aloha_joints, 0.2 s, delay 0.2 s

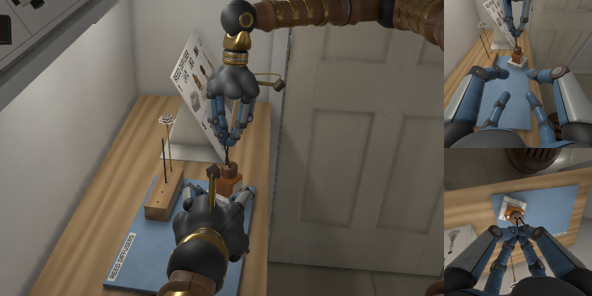R joints 73 82 -93 117 92 -83 -7, 574 -332 189, -2 23 -97, 65 74 16, 0, tips 0 -10 179, 9 0 180, 0 9 180, -10 0 180. L joints 59 74 -118 132 -130 16 -35, 503 -60 186, 21 -89 -41, -62 -44 65, 60, tips 0 40 179, 40 0 179, 0 -40 179, -40 0 179. Torso joints 399. Camera 269 619 787, 27 -80 -53, -94 -33 2
[1.024, 1.289, -2.053, 2.303, -2.265, 0.279, -0.616, 0.31, 0.000, 0.040, 0.179, 0.040, 0.000, 0.179, 0.000, -0.040, 0.179, -0.040, 0.000, 0.179, 1.272, 1.435, -1.618, 2.034, 1.613, -1.444, -0.116, 0.00, 0.000, -0.010, 0.179, 0.009, 0.000, 0.180, 0.000, 0.009, 0.180, -0.010, 0.000, 0.180, 0.399]

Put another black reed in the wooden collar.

[1.022, 1.290, -2.053, 2.301, -2.263, 0.277, -0.616, 0.31, 0.000, 0.040, 0.179, 0.039, 0.000, 0.179, -0.001, -0.040, 0.179, -0.040, 0.000, 0.179, 1.272, 1.429, -1.624, 2.031, 1.605, -1.441, -0.119, 0.00, -0.001, -0.005, 0.176, 0.004, 0.001, 0.177, 0.000, 0.002, 0.176, -0.005, -0.001, 0.177, 0.399]
